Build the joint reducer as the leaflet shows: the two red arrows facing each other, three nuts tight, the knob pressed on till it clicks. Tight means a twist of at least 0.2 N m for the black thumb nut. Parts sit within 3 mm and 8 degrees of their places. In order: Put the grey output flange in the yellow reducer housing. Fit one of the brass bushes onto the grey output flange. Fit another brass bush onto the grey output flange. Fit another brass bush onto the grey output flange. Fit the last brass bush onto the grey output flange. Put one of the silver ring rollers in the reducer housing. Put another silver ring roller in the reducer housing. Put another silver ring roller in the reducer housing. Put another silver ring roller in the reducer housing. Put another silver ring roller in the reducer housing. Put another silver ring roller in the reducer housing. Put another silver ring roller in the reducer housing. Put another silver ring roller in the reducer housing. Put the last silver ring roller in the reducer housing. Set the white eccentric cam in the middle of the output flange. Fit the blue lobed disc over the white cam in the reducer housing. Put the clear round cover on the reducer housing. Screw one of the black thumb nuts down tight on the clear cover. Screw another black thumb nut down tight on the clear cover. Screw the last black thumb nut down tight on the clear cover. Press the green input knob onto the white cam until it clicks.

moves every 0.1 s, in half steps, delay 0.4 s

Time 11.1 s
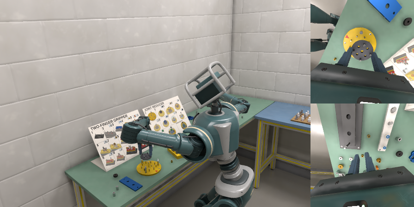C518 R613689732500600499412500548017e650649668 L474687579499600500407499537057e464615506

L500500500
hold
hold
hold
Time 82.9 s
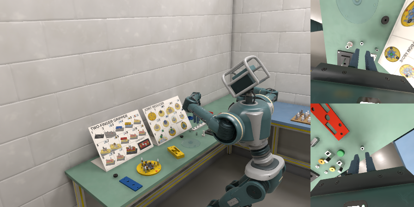C518 R684692767500600500593500538019e715640698 L569687691500600500430500572019e547623619

hold
R500518502 L502526500
R500538502 L504552502
R500548500 L504570502
R500550500 L502574502
R500544500 L502566500e504532508
R500534500 L502552500e504524506
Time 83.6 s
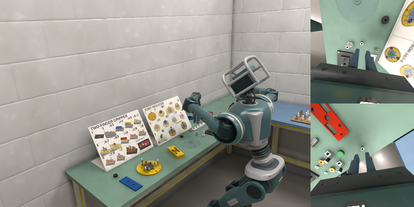C518 R684694767500600500593500538019e715641698 L569689691500600500430500571019e547624619

R502526500 L500540500e504520506
R502522500 L500530500
R500512500 L500516500
hold
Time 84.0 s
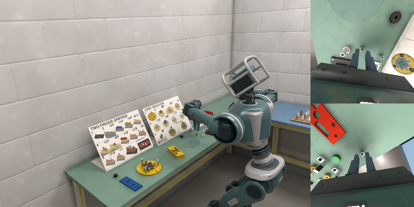C518 R683705767500600500593500538019e714642698 L570704692500600500430500572019e547633621

R500500500
hold
R500500500500500500481 L500500500500500500481
hold
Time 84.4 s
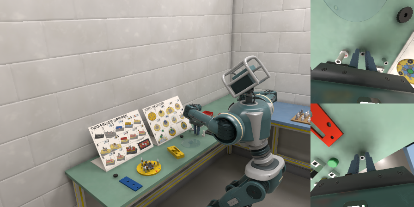C518 R684709767500600500593500538019e714643698 L570711692500600500430500572019e548636622

hold
hold
hold
hold
R500474500 L500488500
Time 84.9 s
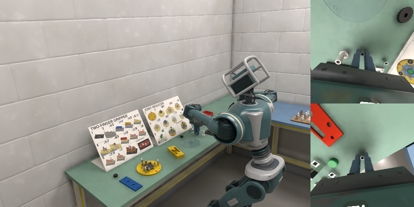C518 R683709767500600500593500538013e714643698 L570711692500600500430500572013e548636622

R500442500 L500476500
R496416498 L500462500
R490406492 L500452500
R471420477 L500444500
R450444460 L498440500
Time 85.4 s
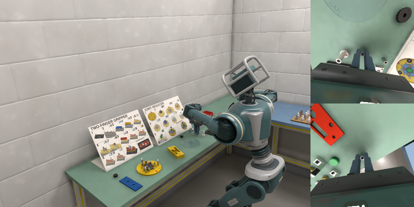C518 R684705767500600500593500538012e714642698 L570709692500600500430500572013e548636622

R436466444 L492448494e496466492
R425480437 L484460491
R415488429 L477470487
R409494421 L471476483
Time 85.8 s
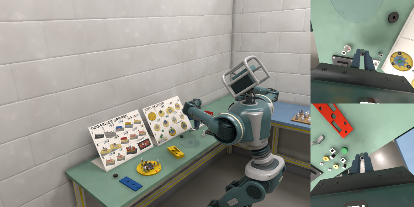C518 R679687763500600501593500538012e715640697 L570698692500600500430500572013e547631621

R407496420 L469478481
R405496420498498502500e477498519 L469480481
R405496420 L469484483500498500500
R407496422e459498530 L473486487e486494491
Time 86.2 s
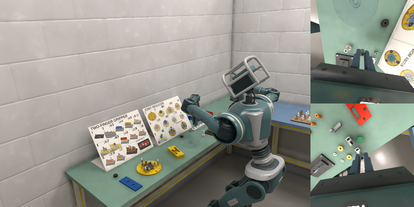C518 R662683748501600501593499538012e716640696 L566690689500600500430500572013e545625618

R407496422e449498532 L482490489e490494488
R407492422 L488492492
R407494420 L494496496
R407494422
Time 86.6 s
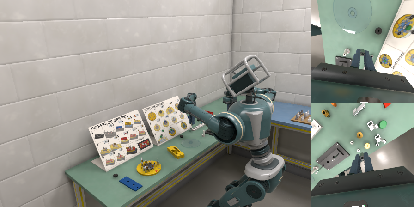C518 R642681730500600500592500538012e711640700 L559686685500600500430500571013e539621613

R409494421
R411494423e405492526 Le500500500
R419494431
R432494443
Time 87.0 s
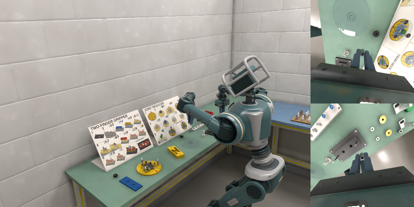C518 R621680712501600500592499539012e698640708 L557684684500600500430500571013e537620611

R450496458
R467498473 L500500500
R483500487
hold
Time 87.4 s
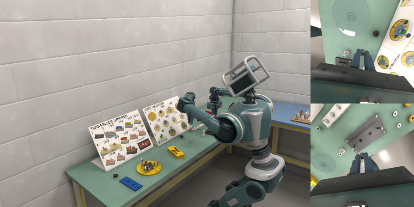C518 R603679696501600500592499539012e677639713 L557684684500600500430500571013e537620611

R500500500
hold
B500500501
B502502506
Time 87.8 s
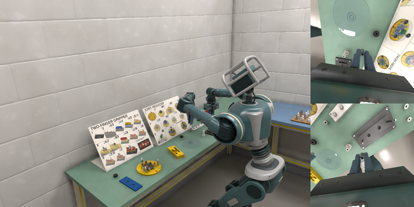C518 R597678690500600500592500539012e667638714 L557684684500600500430500571013e537620611

B504505517
B507509530
B509513541
B511516551
B513518559
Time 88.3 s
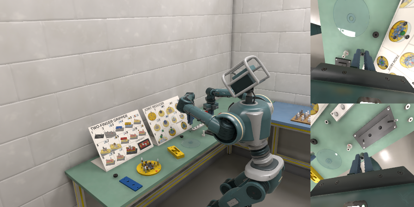C518 R595678690500600500592500540012e666638714 L555684683500600500429500570013e537620610

B514521566
B515522571
B516523574
B516523575
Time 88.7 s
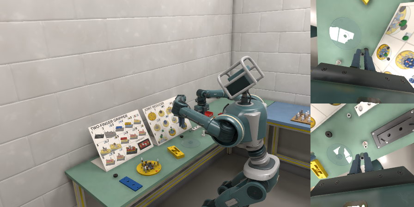C518 R574678682500600500585500552012e644638716 L535684669500600500420500559013e528620597

B515523574
B515522571
B514520566
R500500500500500502500 B513518559
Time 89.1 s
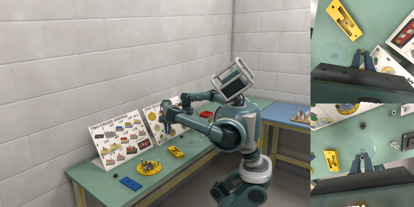C518 R542678663501600500572500570012e604638711 L507684642500600500408500540013e517620571

B511516550
B509512540
B506508529
B503505517
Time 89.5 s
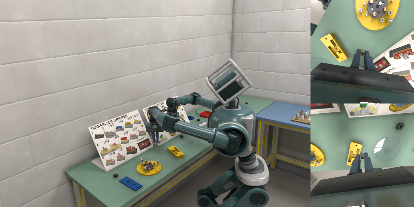C518 R517678638501600500555500583012e566638699 L487684611500600500402500520013e512620542

R502500502
hold
hold
hold
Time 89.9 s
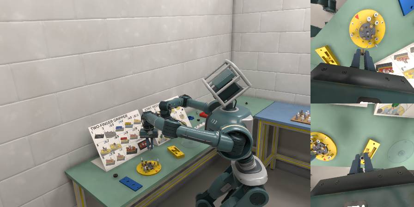C518 R506678623500600500545500589012e545638687 L480684593500600501400500509013e512621525

hold
R487504478500494500500 L493500478
R472508453500488500500 L486500455
R455512426502484500500 L475500427
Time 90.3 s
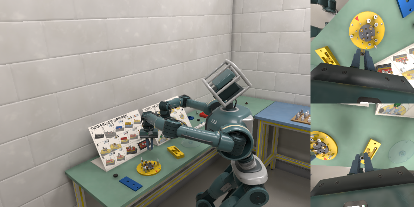C518 R506678623500600500545500589012e544638687 L480684592500600500400500508013e512620524

R446516410500478500500 L470500409e499496426
R444518406500476500500 L468500401e503494424
R446520410500478502500 L468498403e507498426
R453528420498482502500 L473500413e508502438
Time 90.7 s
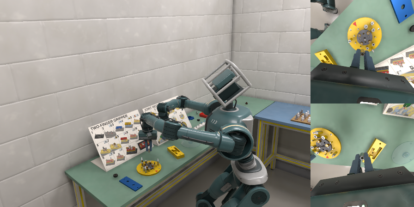C518 R502679616500600500540500592012e540639682 L478684585500600500400500508013e512620519

R459540434498484502500 L477502429498502500500e508502452
R470556453500488502500 L482500449e507502468
R483566475500494502500 L489500466e505500480
R494558490 L495500484
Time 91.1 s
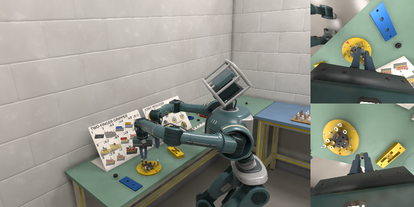C518 R490684595501600500524499597012e526640664 L470684564500600501400500508013e512620503

R498540498
R500520500 L500500500
R500506500
hold
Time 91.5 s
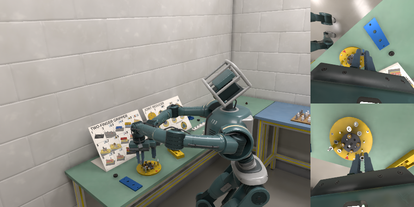C518 R485696586500600500517500599012e521645653 L467684554500600500400500509013e514620495

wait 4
R500502500
R500504502
R502508502
R502512500
R500518500
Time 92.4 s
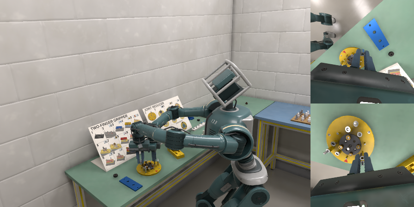C518 R485700586500600500517500599012e522648653 L467684553500600500400500509013e514620494

R500522500
R500520500
R500514498500498500500
hold
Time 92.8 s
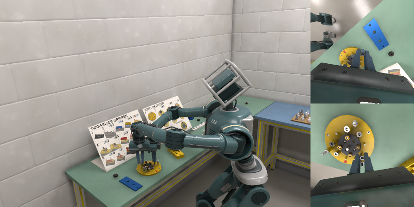C518 R485702587500600500517500599012e522648653 L467684554500600500400500509013e514620494

hold
hold
R500502500500500500510
R500502500500500500507
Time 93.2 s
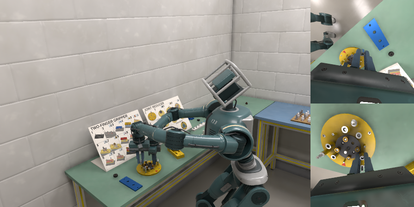C518 R485706587500600500516500599012e522650653 L467684554500600500400500509013e514620494

hold
hold
hold
hold
R500470500
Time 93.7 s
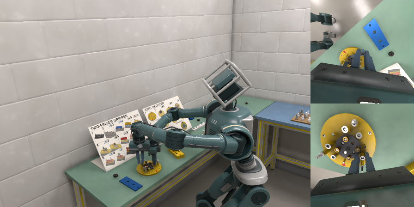C518 R485706587500600500516500599019e522650652 L467684553500600500400500509013e514620494

R502440502500502500500
R509424514500506500500
R519424531500514498500
R534444553498522498500
R547470570498528498500
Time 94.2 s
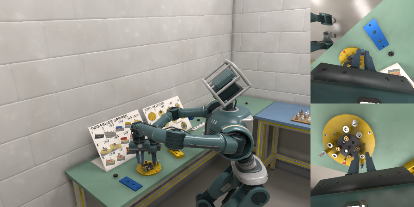C518 R485702587500600500516500599019e522649653 L467684554500600500400500509013e514620494

R557488586500534496500
R564494596500540496500
R568500601500544496500
R570502605500544496500
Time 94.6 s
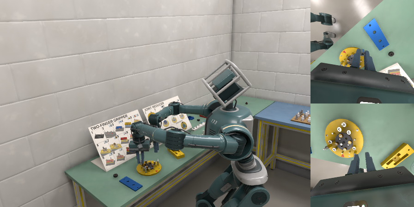C518 R491688596500600499529501596019e524643660 L467684553500600500400500509013e514620494

R572500607498544496500
R572500607498544496500
R570502605498544496500
R570502605498544496500
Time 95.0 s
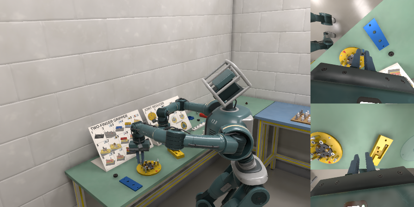C518 R504687617502600499557500582019e538643680 L467684554500600500400500509013e514620494

R570500607498544496500
R570500607498544496500
R570500607498544498500
R568500605498544498500
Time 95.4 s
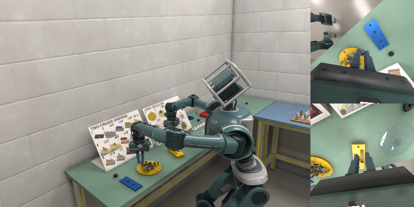C518 R520687641502600496581501559019e563642699 L467684554500600500400500509013e514620494

R568500605498544498500e627486483
R568500605498544498500e617494473 L500500502
R568500605498544500500e603494466 L498500512
R568500605500544500500e587494465 L497500526
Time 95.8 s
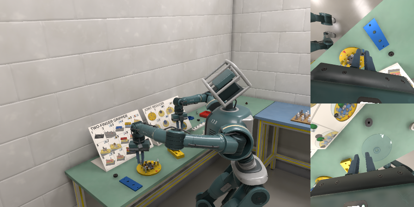C518 R535687665502600492596501528019e596639705 L467684554500600500400500509013e514620494

R568502607498544498500 L498500540
R566502608498542500500 L496500550
R564500610498542500500 L494504554
R558498612500542500500e521498485 L494506556
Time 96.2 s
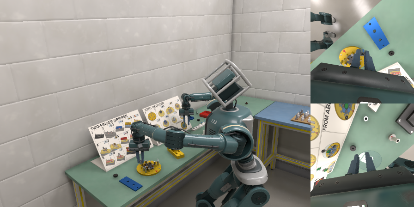C518 R550687689499599490600500494019e623637700 L467684555500600500400500509013e513620495

R543500616500540500500e500508500 L496510552
R525500621500538500500e471506519 L496516548
R495500624500530500500e441498534 L496524544
R469500619500522500500e414504545 L497536536
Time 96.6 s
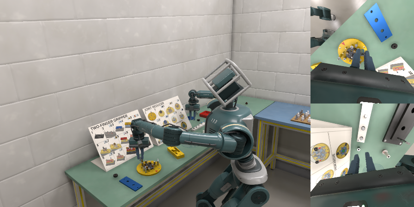C518 R564686713495599488593500462019e637635693 L466685567500600500400500509013e511621505

R444500604502512500500 L497544522
R429502589 L498546508
R429512571 L500542500
R440524554 L500536500
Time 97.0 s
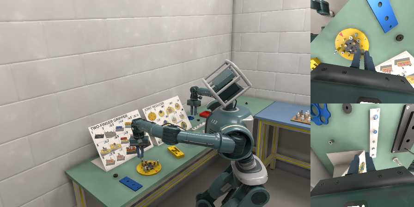C518 R567687740492599488580500439019e631636696 L465689577500600500400500509013e510625516

R459530534 L500526500
R477530517 L500518500
R488520506 L500508500
hold
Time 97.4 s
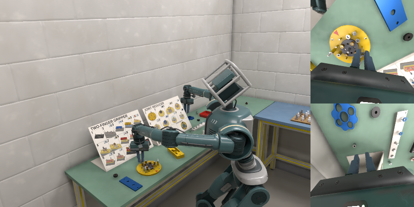C518 R554688758491599488577500436019e607638704 L465699579500600500400500509013e510630519

hold
hold
hold
hold
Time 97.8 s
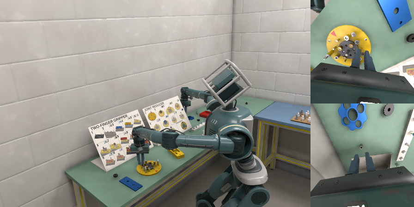C518 R550694762491599489577500437019e597639705 L465702579500600500400500509013e509633519

hold
R498526502500510500500 L500502500
R498550502500518500500 L500504502
R500552502500512500500 L502508502e500498504
R502542500500504500500 L502510500e500496504
R500530500 L500516500
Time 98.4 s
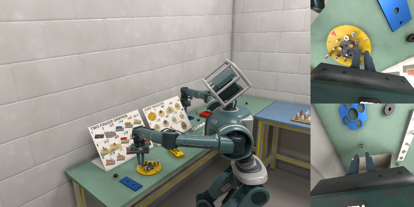C518 R549694762491599490577501436019e597639705 L465702579500600500400500509013e509633519

R500522500 L500522500
R500520500 L500522500
R500516500 L500514500
R500510500 L500506500
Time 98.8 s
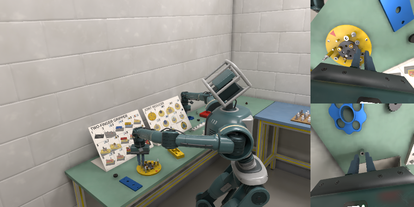C518 R549705762490599490572500430019e596641705 L465704579500600500400500509013e509633520

L500502500
hold
hold
R500500500500500500481 L500502500500498500510
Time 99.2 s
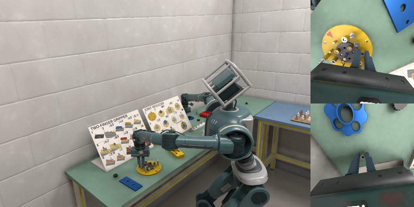C518 R549709762490599490572500430019e595641705 L465708579500600500400500509013e509635520

L500502500500498500506
L500500500
hold
hold
hold
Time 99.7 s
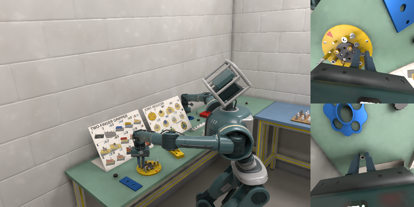C518 R549709762490599490572500430015e595641705 L465708579500600500400500509019e509635520

hold
hold
R500472500 L500488500
R500440500 L500474500
